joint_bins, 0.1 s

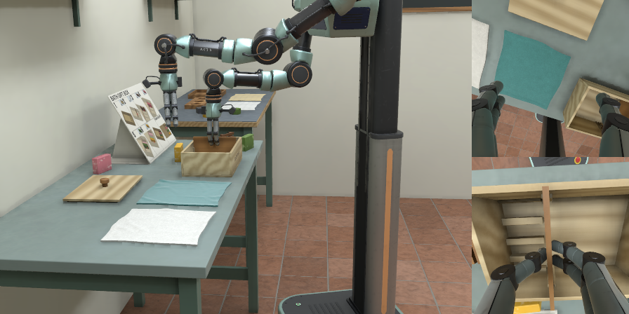R joints 5 -6 90 -6 -95 -73, 449 -202 93, 0 0 -100, 29 96 0, 0, tips 0 -10 146, 12 7 147, -12 7 147. L joints 46 -20 49 -14 -97 103, 619 52 232, 0 0 -100, 0 -100 0, 126, tips 0 75 145, 12 -74 147, -12 -74 147. Torso joints 915. Base. Camera 698 1939 563, -15 -96 -24, -99 16 -2

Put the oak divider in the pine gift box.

128 128 126 128 129 128 0 128 128 128 128 128 128 128 128 128 128 128 128 128 128 128 255 128 128 128 128 128 128 128 128 128 128 128 128 128
